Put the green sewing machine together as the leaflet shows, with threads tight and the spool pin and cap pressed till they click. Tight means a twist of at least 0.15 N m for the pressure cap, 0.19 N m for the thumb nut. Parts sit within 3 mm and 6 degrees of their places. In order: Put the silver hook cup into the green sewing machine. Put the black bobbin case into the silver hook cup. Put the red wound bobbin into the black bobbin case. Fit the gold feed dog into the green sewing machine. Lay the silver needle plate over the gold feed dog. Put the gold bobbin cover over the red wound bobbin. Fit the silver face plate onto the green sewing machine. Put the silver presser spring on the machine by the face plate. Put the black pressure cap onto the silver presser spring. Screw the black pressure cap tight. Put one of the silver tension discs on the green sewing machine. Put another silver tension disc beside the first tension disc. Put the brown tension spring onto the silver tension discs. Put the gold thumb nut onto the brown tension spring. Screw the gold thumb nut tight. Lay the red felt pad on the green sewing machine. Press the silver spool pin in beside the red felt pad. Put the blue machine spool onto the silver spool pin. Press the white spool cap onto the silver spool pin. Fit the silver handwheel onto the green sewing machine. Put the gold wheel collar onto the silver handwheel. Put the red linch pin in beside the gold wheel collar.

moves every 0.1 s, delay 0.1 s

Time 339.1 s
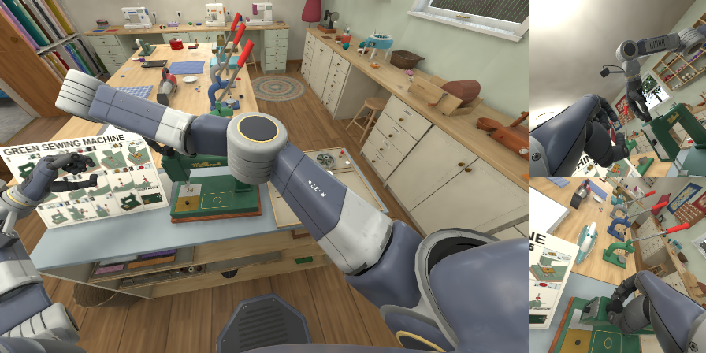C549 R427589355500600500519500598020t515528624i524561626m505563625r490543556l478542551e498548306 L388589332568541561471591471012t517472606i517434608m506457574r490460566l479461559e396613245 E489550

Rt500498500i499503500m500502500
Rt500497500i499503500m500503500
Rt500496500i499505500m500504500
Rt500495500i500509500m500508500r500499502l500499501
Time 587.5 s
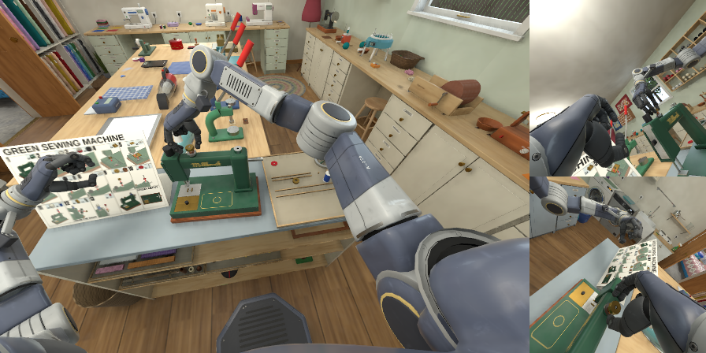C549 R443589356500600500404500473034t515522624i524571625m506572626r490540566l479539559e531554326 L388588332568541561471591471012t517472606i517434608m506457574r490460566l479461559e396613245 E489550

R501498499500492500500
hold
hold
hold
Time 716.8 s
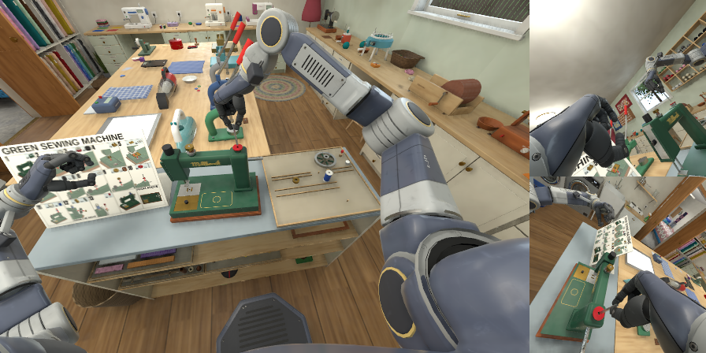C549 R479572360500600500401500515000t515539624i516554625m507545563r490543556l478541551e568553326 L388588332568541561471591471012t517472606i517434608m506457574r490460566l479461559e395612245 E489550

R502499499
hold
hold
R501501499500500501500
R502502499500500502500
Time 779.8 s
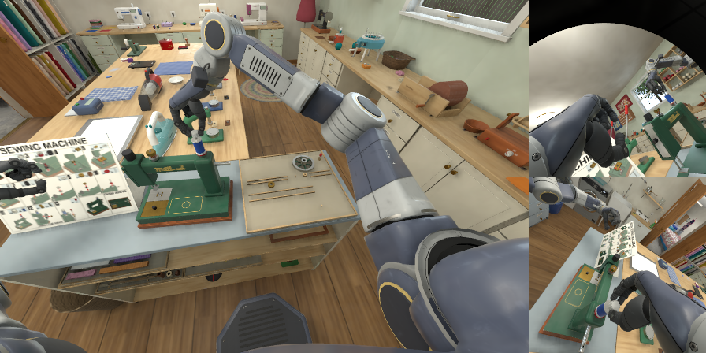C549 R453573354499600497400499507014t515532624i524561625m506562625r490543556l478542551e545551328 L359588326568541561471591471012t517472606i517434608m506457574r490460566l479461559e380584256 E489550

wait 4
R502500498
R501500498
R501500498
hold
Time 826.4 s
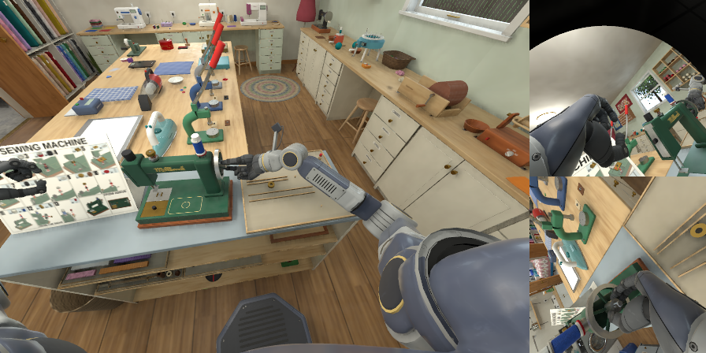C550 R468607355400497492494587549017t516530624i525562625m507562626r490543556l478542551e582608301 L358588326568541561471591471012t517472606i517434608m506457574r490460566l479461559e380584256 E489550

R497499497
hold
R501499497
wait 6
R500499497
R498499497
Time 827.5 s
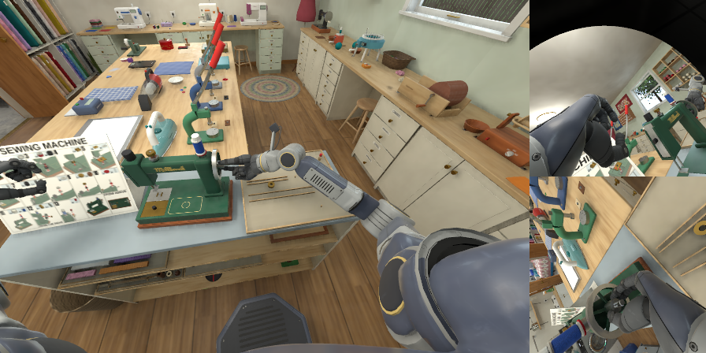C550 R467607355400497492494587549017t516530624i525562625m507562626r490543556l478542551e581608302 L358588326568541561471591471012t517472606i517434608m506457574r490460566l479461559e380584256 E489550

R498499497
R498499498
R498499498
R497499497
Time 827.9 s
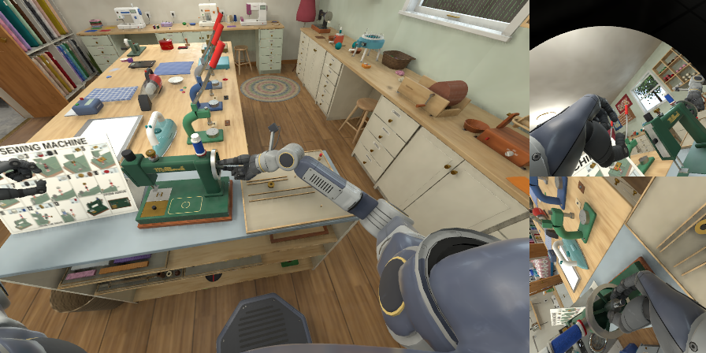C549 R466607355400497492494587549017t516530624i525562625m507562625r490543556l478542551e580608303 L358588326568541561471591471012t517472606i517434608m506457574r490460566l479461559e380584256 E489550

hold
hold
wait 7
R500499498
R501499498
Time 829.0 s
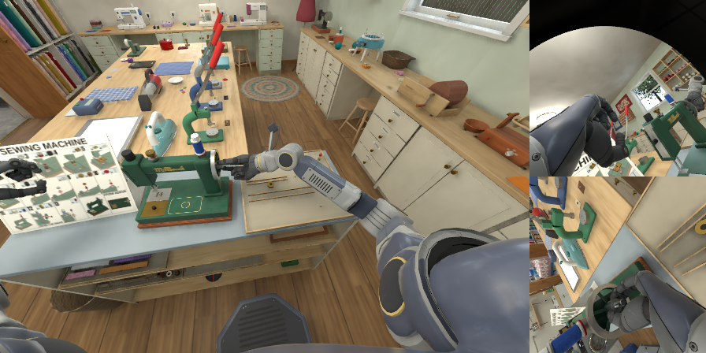C549 R465607355400497492494587549017t516530624i525562625m507562625r490543556l478542551e580608303 L358588326568541561471591471012t517472606i517434608m506457574r490460566l479461559e380584256 E489550

R501499498t501520493
hold
R501499498
hold
R501499498500500500500t501516496i497490497m499491496
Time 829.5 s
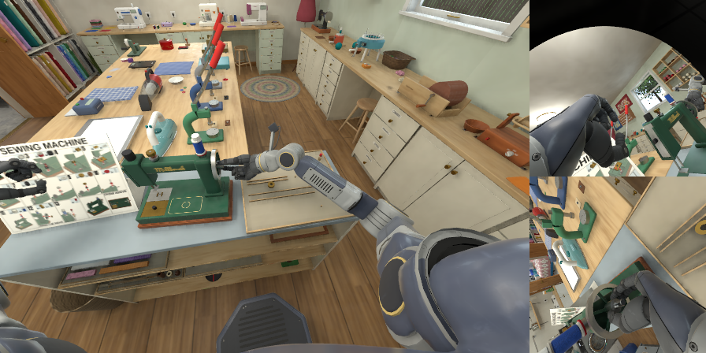C549 R466607355400497492494587549017t516530624i524562625m506562625r490543556l478542551e580608302 L358588326568541561471591471012t517472606i517434608m506457574r490460566l479461559e380584256 E489550

Rt500505499i499496499m500497499
Rt500499500i500501500m500501500
Rt500498500i501502500m500502500
Rt500497500i500503500m500503500
Rt500496500i500503500m500504500
Rt500490500i500511500m500512500r500498504l500498504
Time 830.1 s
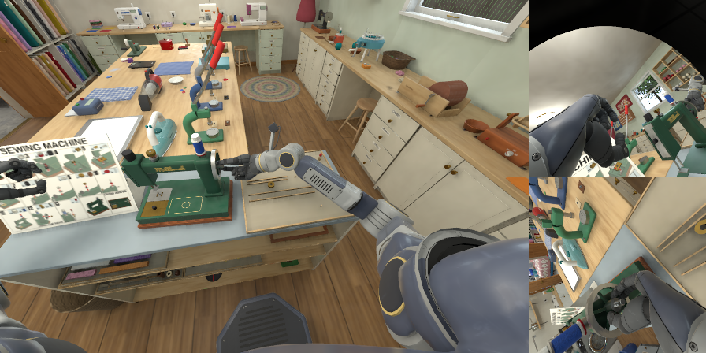C549 R466607355400497492494587549025t516527624i525566626m506566626r490543556l478542551e580608303 L358588326568541561471591471012t517472606i517434608m506457574r490460566l479461559e380584256 E489550

Ri499512499l500499503
Ri499508500m500507500r500498507l501498506
Ri499502500m500501500r500500504
Ri500499500r500500503l500500503
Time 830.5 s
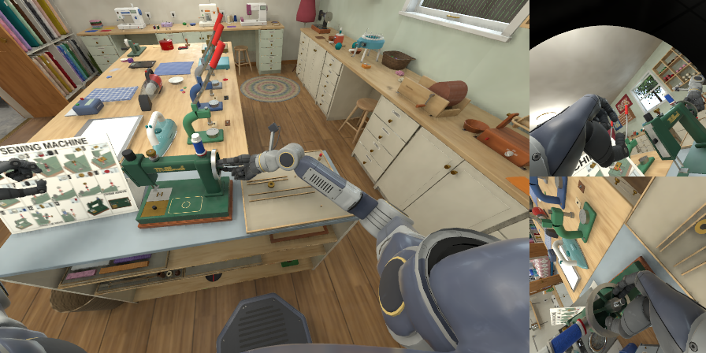C549 R466607355400497492494587549043t516518624i524577625m506576626r490541562l479540556e580608303 L358588326568541561471591471012t517472606i517434608m506457574r490460566l479461559e380584256 E489550

Rt499500500r500500502l500500502
Ri500499500r500500502l500500502
Rr500500502l501499502
Rr500500502
R502500499e502497502
R506500500r500499501
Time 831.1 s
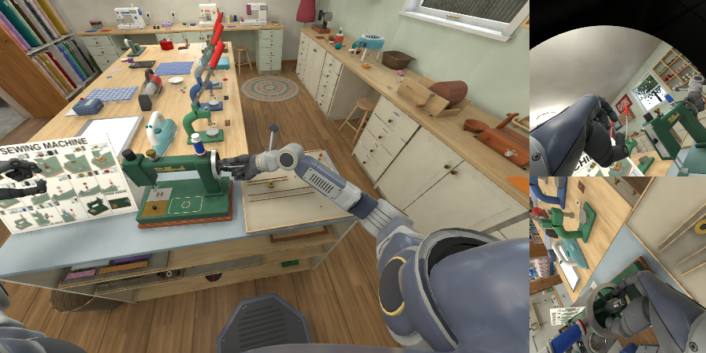C549 R466607355400497492494587549042t515518624i524575625m506576626r490541566l479539559e581607303 L358588326568541561471591471012t517472606i517434608m506457574r490460566l479461559e380584256 E489550

R512500500
R519500500
R525500501
R531500502
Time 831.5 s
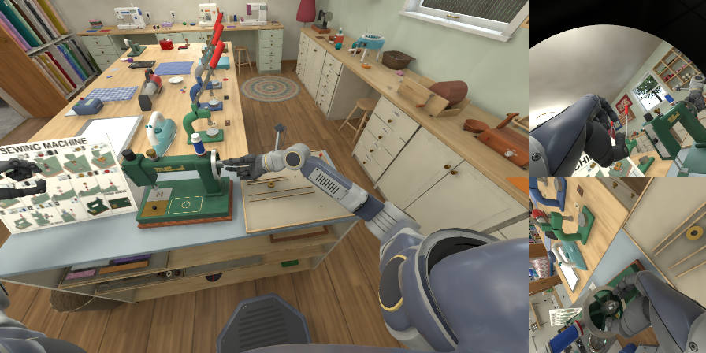C549 R473608356400497492494587549042t515518624i524575625m506576626r490540566l479539559e585608299 L358588326568541561471591471012t517472606i517434608m506457574r490460566l479461559e380584256 E489550

R533502502501499500500e515502485
R526503503506494499500
R516503505511489499500
R509503505513487499500
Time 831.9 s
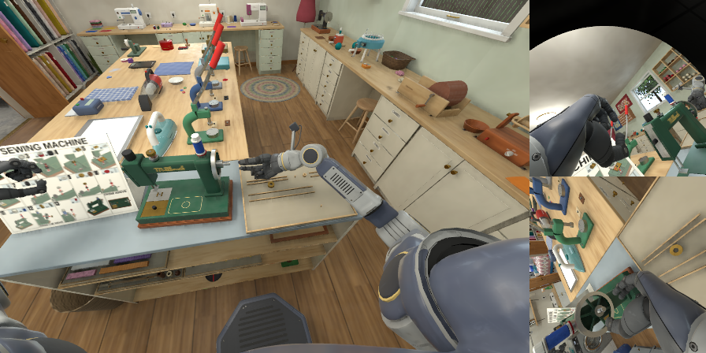C549 R484609357401499484490582556042t515518624i524575625m506576626r490540566l479539559e589609295 L358588326568541561471591471012t517472606i517434608m506457574r490460566l479461559e380584257 E489550

R506503504514487498500
R506502503514487498500
R505502503514487499500
R505503503514487499500
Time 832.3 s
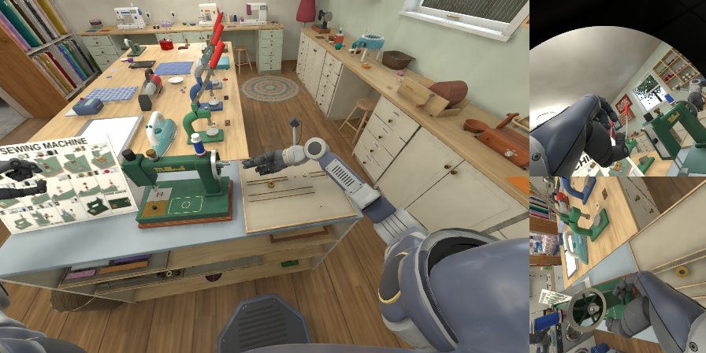C549 R486611358407507465479570569042t515518624i524575625m506576626r490540566l479539559e587608297 L358588326568541561471591471012t517472606i517434608m506457574r490460566l479461559e380584256 E489550

R505503503514487498500
R505503503514487498500
R505502503514487498500
R505502502513487498500
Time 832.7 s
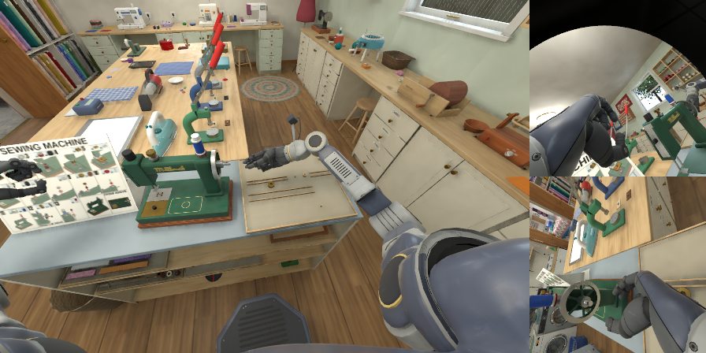C549 R488613359416519450467555576042t515518624i524575625m506576626r490540566l479539559e585606301 L358588326568541561471591471012t517472606i517434608m506457574r490460566l479461559e380584256 E489550

R505502502513487499500
R506503502514487499500e496491511
R505503502514487498500
R505503502514487498500
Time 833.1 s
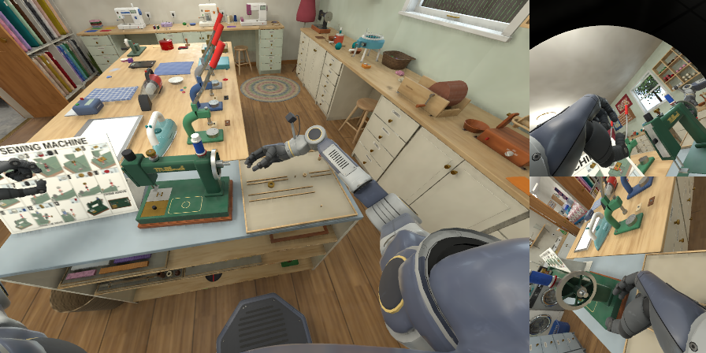C549 R491615360428532439452540578042t515518624i524575625m506576626r490540566l479539559e583602306 L358588326568541561471591471012t517472606i517434608m506457574r490460566l479461559e380584256 E489550

R505503501513487499500
R505503501513487499500
R504503502514487498500
R504502502514487498500
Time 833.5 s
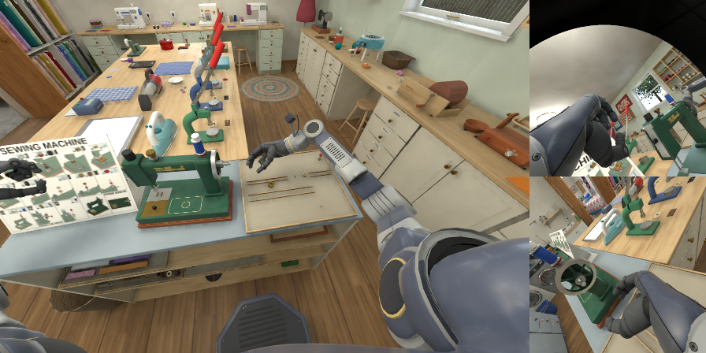C549 R493617361440545434439527575042t515518624i524575625m506576626r490540566l479539559e581600309 L358588326568541561471591471012t517472606i517434608m506457574r490460566l479461559e380584256 E489550

R505503501513487499500
R506503500514487499500
R506502501514487498500
R505502501513487498500
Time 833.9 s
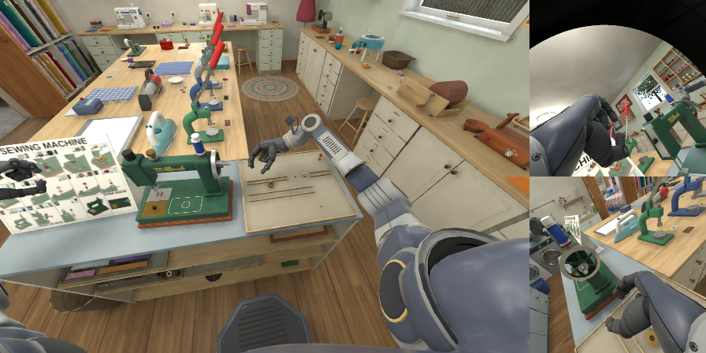C549 R495619362454560435426514565042t515518624i524575625m506576626r490540566l479539559e578597312 L358588326568541561471591471012t517472606i517434608m506457574r490460566l479461559e380584256 E489550

R504502500513487499500
R504503500514487499500e497491507
R504503501514487498500
R505503501514488498500
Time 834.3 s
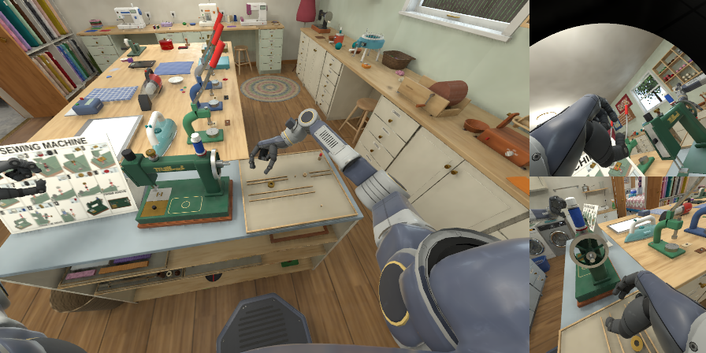C549 R497620363470576442413503549042t515518624i524575625m506576626r490540566l479539559e576592316 L358588326568541561471591471012t517472606i517434608m506457574r490460566l479461559e380584256 E489550

R505502500513488499500
R505503499513487499500
R505503499514487498500
R505504499514487498500
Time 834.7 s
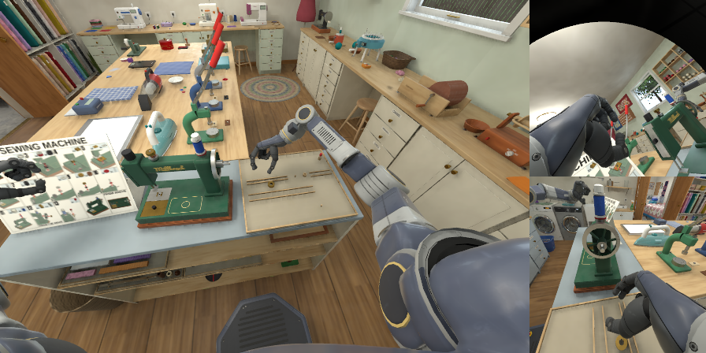C549 R499622364482587454405497531042t515518624i524575625m506576626r490540566l479539559e575591317 L358588326568541561471591471012t517472606i517434608m506457574r490460566l479461559e380584256 E489550

R505504500513487499500
R505503500513487499500
R505503500514487498500
R506504499514487498500e502495501
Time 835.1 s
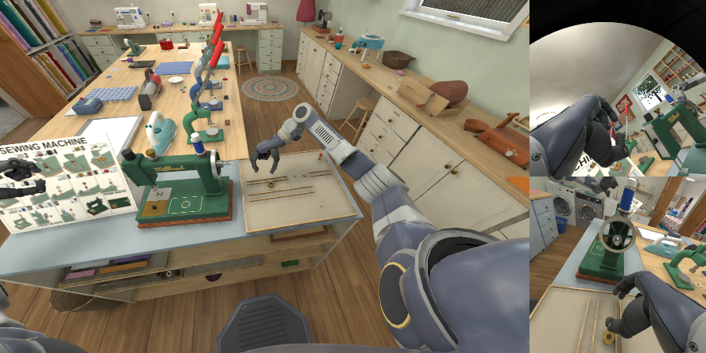C549 R502625365492595471401495511042t515518624i524575625m506576626r490540566l479539559e575590318 L358588326568541561471591471012t517472606i517434608m506457574r490460566l479461559e380584256 E489550

R506505499513487498500e503496500
R506504499513487499500e502498500
R506505500513487499500
R507510500512489499500
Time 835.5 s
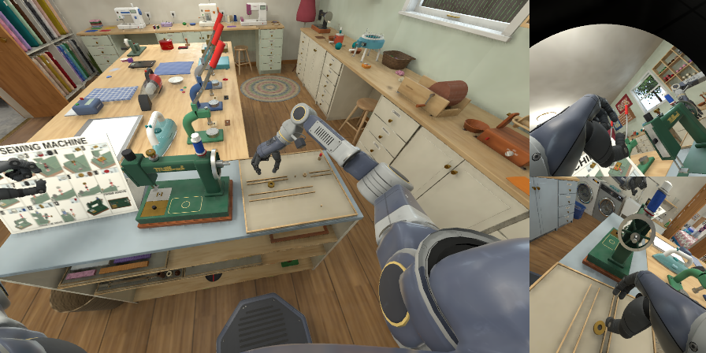C549 R504627366498599488400497492042t515518624i524575625m506576626r490540566l479539559e576589317 L358588326568541561471591471012t517472606i517434608m506457574r490460566l479461559e380584256 E489550

R507516501510491499500
R507524503506494499500
R507529503
R504520501
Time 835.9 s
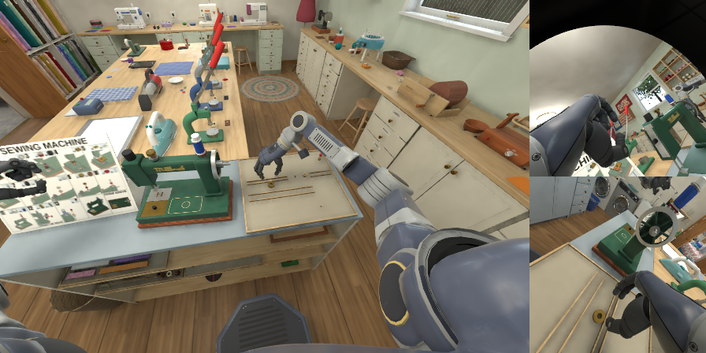C549 R506636368501600499402501480042t515518624i524575625m506576626r490540566l479539559e577592316 L358588326568541561471591471012t517472606i517434608m506457574r490460566l479461559e380584256 E489550

R502506500
hold
hold
R504509500
R506519501e499504498
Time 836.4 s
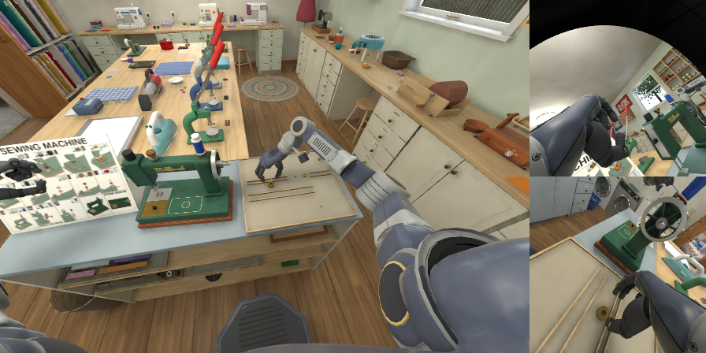C549 R507639368501600500402500480042t515518624i524575625m506576626r490540566l479539559e576594315 L358588326568541561471591471012t517472606i517434608m506457574r490460566l479461559e380584256 E489550

R505517501
R503509501
R501503499
hold
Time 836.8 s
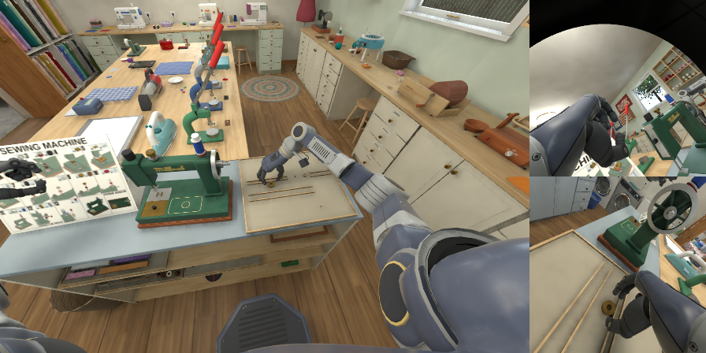C549 R508646369501600499402500481042t515518624i524575625m506576626r490540566l479539559e576595314 L358588326568541561471591471012t517472606i517434608m506457574r490460566l479461559e380584256 E489550

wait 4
R501500499
hold
hold
hold
R502502498
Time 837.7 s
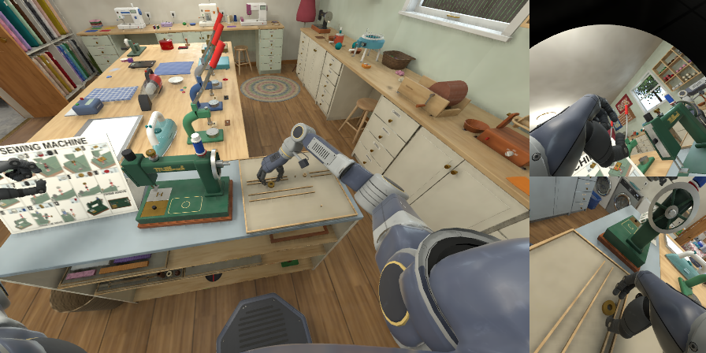C549 R508646369501600499402501481042t515518624i524575625m506576626r490540566l479539559e576596314 L358588326568541561471591471012t517472606i517434608m506457574r490460566l479461559e380584256 E489550

R502504497
R501506497
R501506497
R501506498
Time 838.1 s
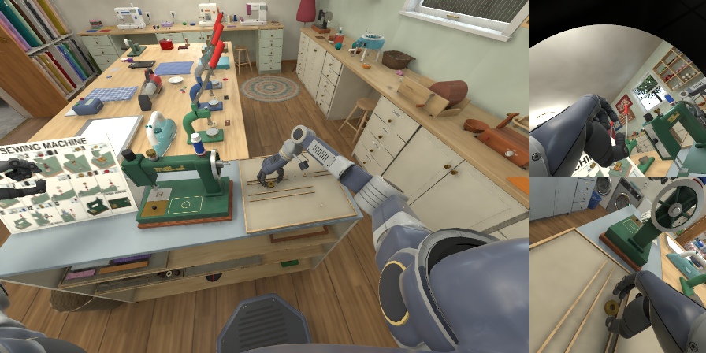C549 R508648368501600499402500481042t515518624i524575625m506576626r490540566l479539559e576597314 L358588326568541561471591471012t517472606i517434608m506457574r490460566l479461559e380584256 E489550

R501504499
R501503499
hold
hold
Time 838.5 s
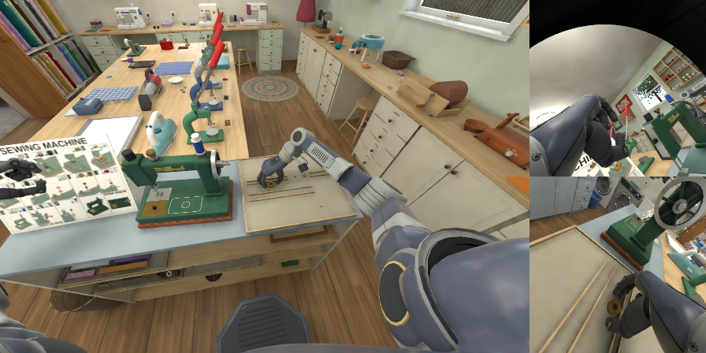C549 R508650368501600499402501481042t515518624i524575625m506576626r490540566l479539559e576597313 L358588326568541561471591471012t517472606i517434608m506457574r490460566l479461559e380584256 E489550

R501500499
hold
hold
hold
Rm500500499
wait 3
R501499500
Rm500500501
R501499500
hold
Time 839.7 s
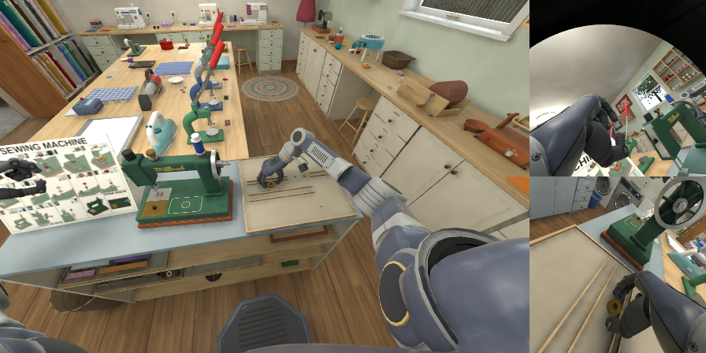C549 R508650368501600499402500481042t515518624i524575625m506575625r490540566l479539559e575597313 L358588326568541561471591471012t517472606i517434608m506457574r490460566l479461559e380584256 E489550

hold
Rt500504500i500496500m500495500
Rt500505500i500495500m500494500
Ri500495500m500494500
Rt500504500i500495500m500494500
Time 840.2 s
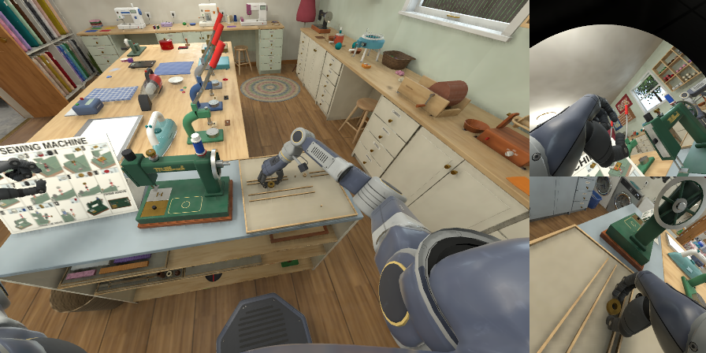C549 R508650368501600499402501481034t515522624i524571625m506571626r490540566l479539559e575597313 L358588326568541561471591471012t517472606i517434608m506457574r490460566l479461559e380584256 E489550

Rt500504500i500495500m500494500
Rt500504500i500495500m500494500
Rt500504500i500495500m500494500
Rt500499500i500495500m500499499
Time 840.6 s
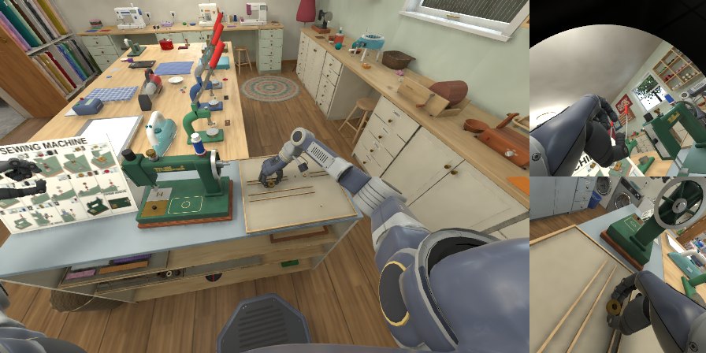C549 R508650368501600499402500481026t515525625i524566625m506565626r490540566l479539559e575597313 L358588326568541561471591471012t517472606i517434608m506457574r490460566l479461559e380584256 E489550

Ri500494500m500500499
Rt500505499i499499499m500496498
Rt501512498i499498499m500494499r500500498l500500499
Rt501513498m500494499r500500497l500500497
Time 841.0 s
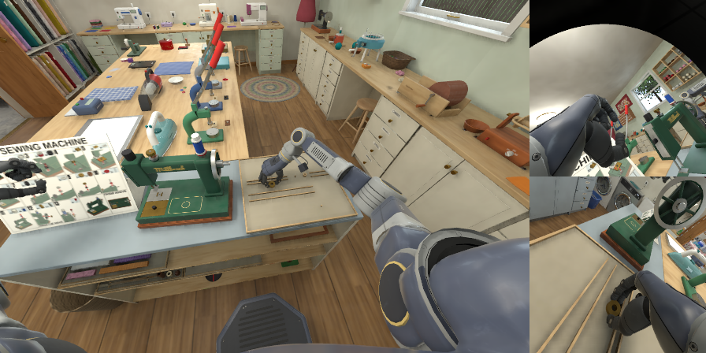C549 R508650368501600499402501481024t515524625i524563625m506564625r490540566l479539559e575597313 L358588326568541561471591471012t517472606i517434608m506457574r490460566l479461559e380584256 E489550

Rl501500497
Rt501510498i500497499r500500497
Rm500494498r500500497l501501498
Ri499496499l500500498
Rt500510497m499493497r500500497l500500498
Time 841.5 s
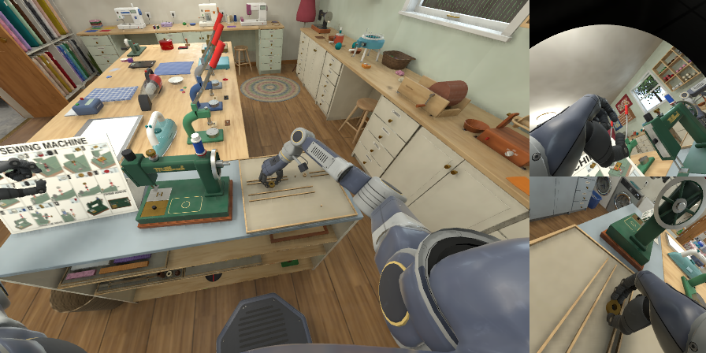C549 R508650368501600499402501481023t515525625i524563625m507564626r490540561l479540555e575597313 L358588326568541561471591471012t517472606i517434608m506457574r490460566l479461559e380584256 E489550

Rt500511497l500500498
Rr500501497l500501498
R501500499l500501498
Rr500501498
Rt500512498l500501499
Rr500501499l500501499
Ri500496499
hold
Rt500513497r499501499
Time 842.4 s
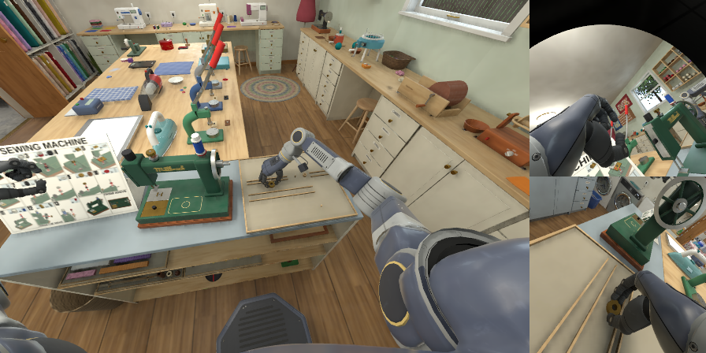C549 R508650368501600499402501481023t515525625i524563625m506563626r490542557l479541551e575597313 L358588326568541561471591471012t517472606i517434608m506457574r490460566l479461559e380584256 E489550

R501498499
R501495500r499501499
R501492500
R501490499
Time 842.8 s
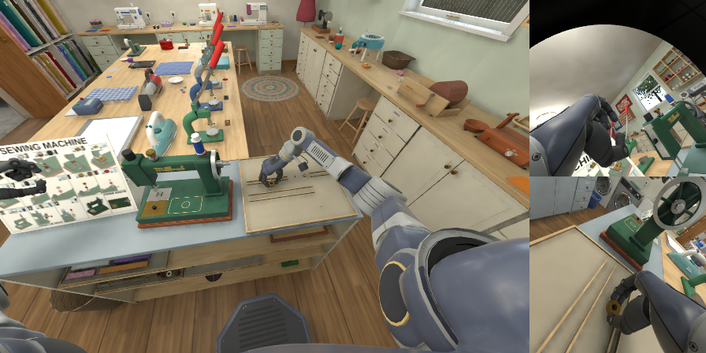C549 R508649368501600499402501481023t515525625i524563625m506564626r490542556l478541551e575597313 L358588326568541561471591471012t517472606i517434608m506457574r490460566l479461559e380584256 E489550

R501489498
R501491499
R501495499
hold
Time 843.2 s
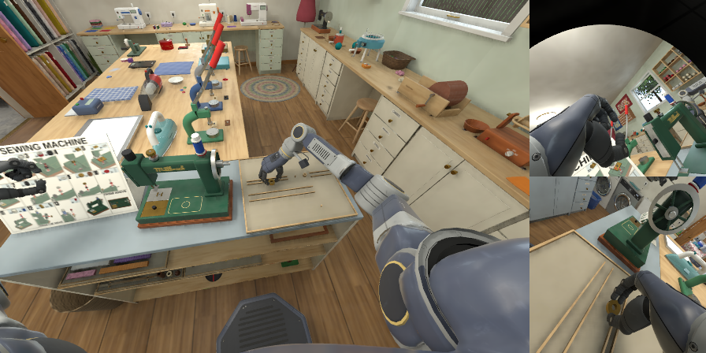C549 R508645368501600499402501481023t515526625i524563625m506564626r490542556l478541551e576596314 L358588326568541561471591471012t517472606i517434608m506457574r490460566l479461559e380584256 E489550

hold
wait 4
R501496499499501501500
R501491498498502502500
R502486498497503504500
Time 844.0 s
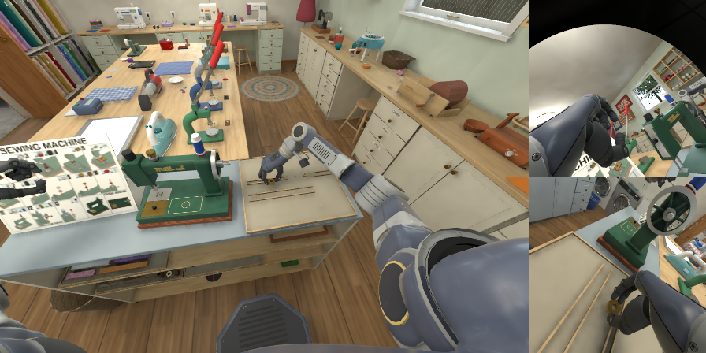C549 R508644368500600498402499482023t515526625i524563625m506564626r490542556l478541551e576596314 L358588326568541561471591471012t517472606i517434608m506457574r490460566l479461559e380584256 E489550

R502482498496504505500e504496501
R500476497494506507500e505495501
R499473497492507508500
R498475498491507509500
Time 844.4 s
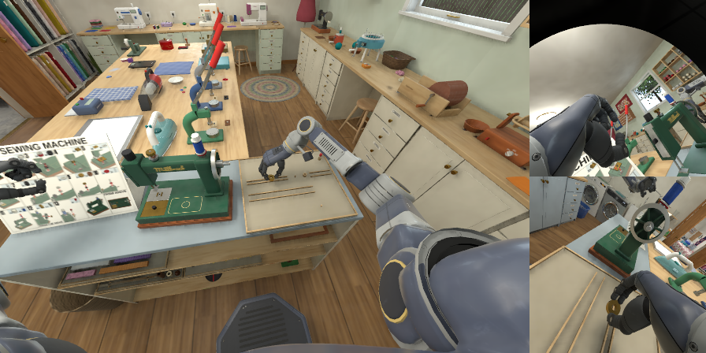C549 R507634367489599490401488491023t515526625i524563625m506564626r490542556l478541551e579595313 L358588326568541561471591471012t517472606i517434608m506457574r490460566l479461559e380584256 E489550

R497481498491508510500t500513497m500492497
R497487498491509510500
R498491498490509510500
R498493498490508510500
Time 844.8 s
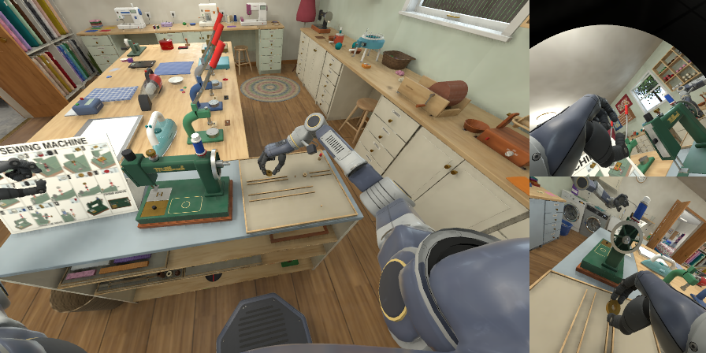C549 R505627366472594478404473506023t515526625i524563625m506563626r490542556l478541551e579598311 L358588326568541561471591471012t517472606i517434608m506457574r490460566l479461559e380584256 E489550

R497494498491508510500
R497494498491508510500
R497494497490508510500
R498493496490509510500
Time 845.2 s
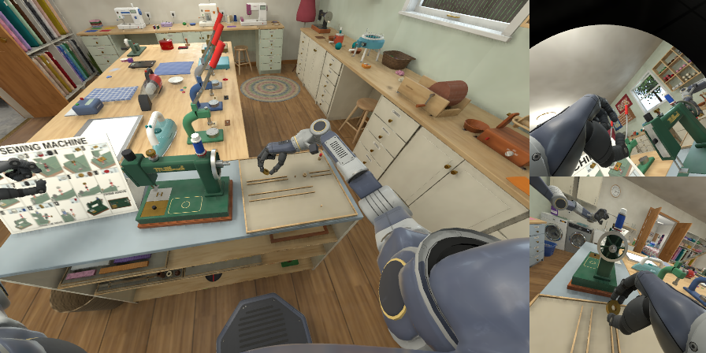C549 R503625365458586471410462520018t514529624i524562625m506561625r490542556l478541551e579601309 L358588326568541561471591471012t517472606i517434608m506457574r490460566l479461559e380584256 E489550

R497492495491509510500t501506498i499496499m500497499e503512488
R497492495491509510500t501503499i499496499m500498500e502511489
R497493496491508510500t500496503i500498501m501500503r501498510l501498508e500512488
R497493497491508510500t500496503
